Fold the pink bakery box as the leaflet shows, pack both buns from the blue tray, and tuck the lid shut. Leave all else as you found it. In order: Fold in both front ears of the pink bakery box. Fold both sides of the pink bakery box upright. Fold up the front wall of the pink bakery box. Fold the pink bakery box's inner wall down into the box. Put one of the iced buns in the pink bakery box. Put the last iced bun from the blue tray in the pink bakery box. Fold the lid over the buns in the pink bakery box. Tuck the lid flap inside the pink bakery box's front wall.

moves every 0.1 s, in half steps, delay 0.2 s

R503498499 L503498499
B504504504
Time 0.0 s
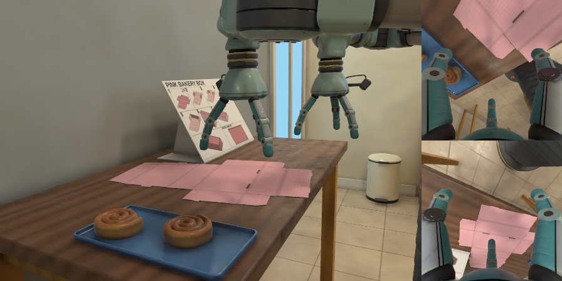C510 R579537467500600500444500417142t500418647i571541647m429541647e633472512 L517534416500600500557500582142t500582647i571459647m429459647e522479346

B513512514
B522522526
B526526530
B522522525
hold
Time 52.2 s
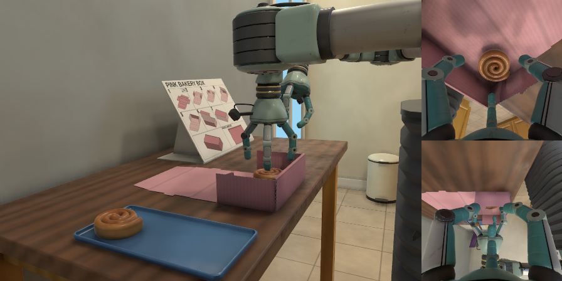C510 R557533486473584453555473421049t500468647i528516647m472516647e643484521 L535545450499600501426499567106t500561646i553469647m447470646e522482379

L371470391499444497500t500502500i502499500m498499500e461492396
L366486387498442499500
L365492386500442500500t500503500i502499500m498499500
L365492386499442502500i502499500
L365492386499444502500t500503500i503499500m498499500
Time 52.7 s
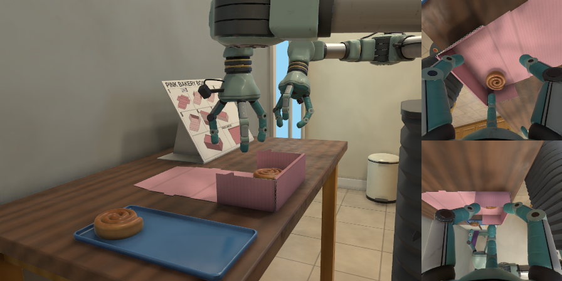C510 R557533486473584453555473421049t500468647i528516647m472516647e643484521 L514536434500600500409500542109t500562646i554469647m446469647e515479363

L364490388499444502500i502499500
L361488389500444500500m499499500
L359490390500442500500
L359494390500444500500
L370504399499452502500
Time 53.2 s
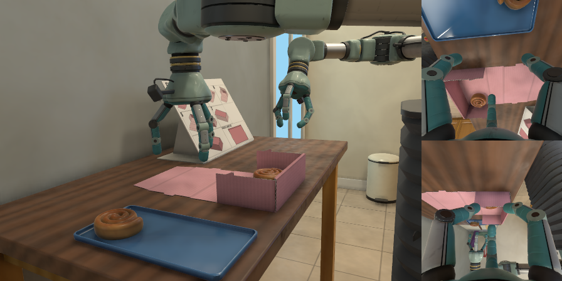C510 R557533486473584453555473421049t500468647i528516647m472516647e643484521 L487535412500600500400500504115t500566646i557467647m444468647e512478346

L387514410499462502500
L414532429499476502500
L439546448
L465540469
hold
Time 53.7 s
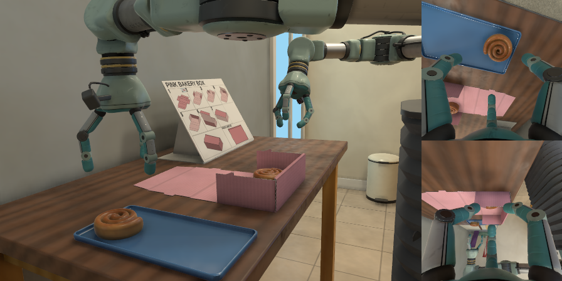C510 R557533486473584453555474421049t500468647i528516647m472516647e643484521 L460537392501600500404501472115t500566646i557467647m444467647e512480344

hold
hold
hold
L503498497
hold
L505500498
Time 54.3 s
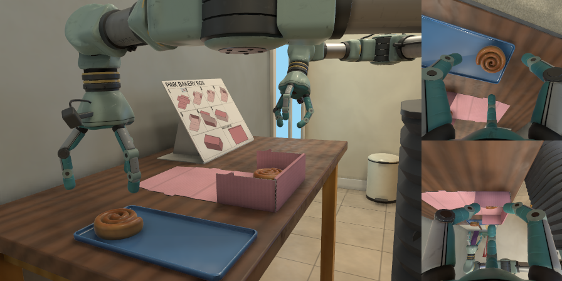C510 R557533486473584453555474421049t500468647i528516647m472516647e643484521 L456542389500600500404500471115t500566646i557467647m444467647e512482344

hold
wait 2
L504532500t500496500i497502500m503502500
L504566500t500495501i495503501m505503501
L504592501t500497500i498501500m502501500
L503592503t500497500i495503500m505503500
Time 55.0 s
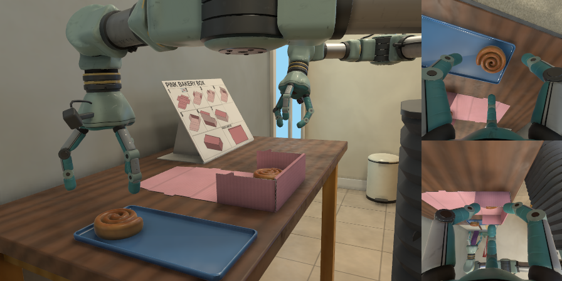C510 R557533486473584453555474421049t500468647i528516647m472516647e643484521 L457542389500600500404500471114t500565646i556468647m444468647e512483344

L505578504t500492500i489506500m511506500
L506566502t500499500i497501500m502501500
L506544500t500503500i504498500m495497500
L505526498
hold
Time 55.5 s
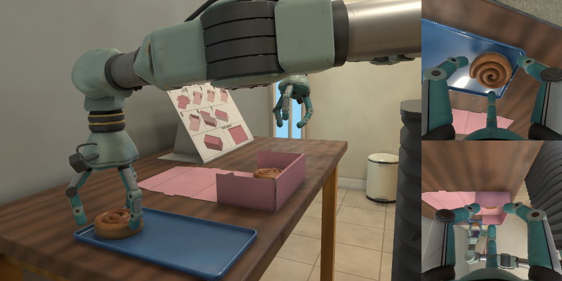C510 R557533486473584453555473421049t500468647i528516647m472516647e643484521 L457560390500600500404500471094t500557647i547473647m453473647e512493346

hold
hold
Lt500493500i497501500m503502500
Lt500492500i497502500
Lt500494500i496502500m504502500
Lt500499500i497502500m504502500
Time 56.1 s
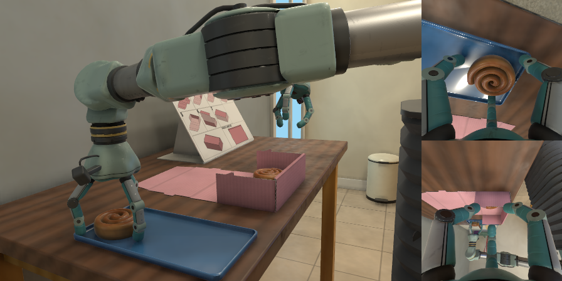C510 R557533486473584453555474421049t500468647i528516647m472516647e643484521 L457563390500600500404500471106t500560647i553470647m447469647e512495346

Li496502500m504502500
Lt500499500i496502500m504502500
Lt500498500i496502500m504502500
Lt500497500i496502500m504503500
Li496502500m504503500
Lt500497500i496502500m499500500
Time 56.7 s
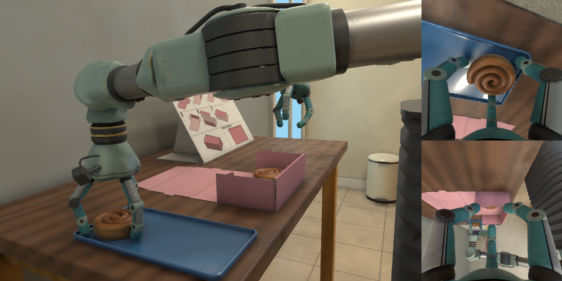C510 R557533486473584453555473421049t500468647i528516647m472516647e643484521 L457563390500600500404500471092t500554647i546473647m453473647e512495346

Lt500502500i496503500m499500500
Lt500502500i496503500
Lt500496500m505503500
Lt500489499i490506498m512507499
Lt500484498i484509496m519511497
Li483510496m518511497
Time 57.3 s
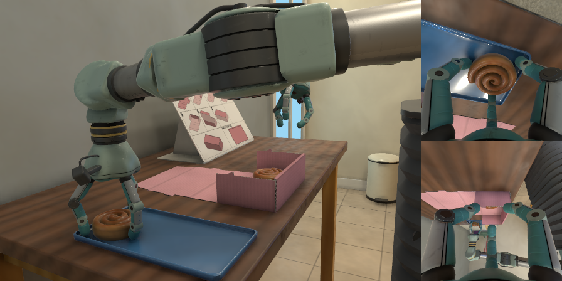C510 R557533486473584453555473421049t500468647i528516647m472516647e643484521 L457563390500600500404500471086t500553647i541476647m455474647e512495346

hold
L503492497
L505488498i484509497
L505480498m516509498
L505472498
L503450497
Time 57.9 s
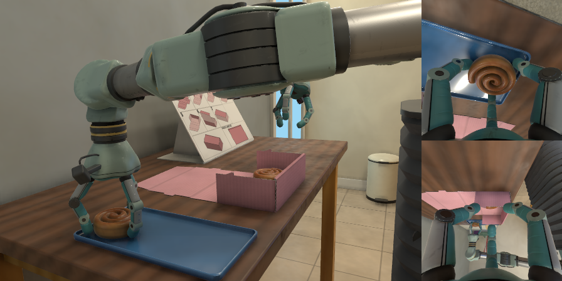C510 R557533486473584453555473421049t500468647i528516647m472516647e643484521 L457563390500600500404500471080t500550646i539477646m458476646e512495346

L503428497
L505404498t500489499i484509497m515507498
L505390498
L505388498
L507396498
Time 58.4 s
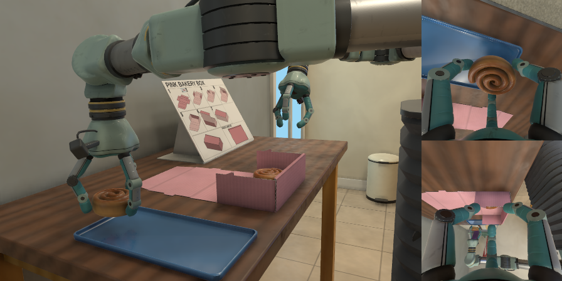C510 R557533486473584453555473421049t500468647i528516647m472516647e643484521 L457551390500600500404500471077t500548646i539478646m459477647e512489344

L507426498m515505497
hold
hold
hold
hold
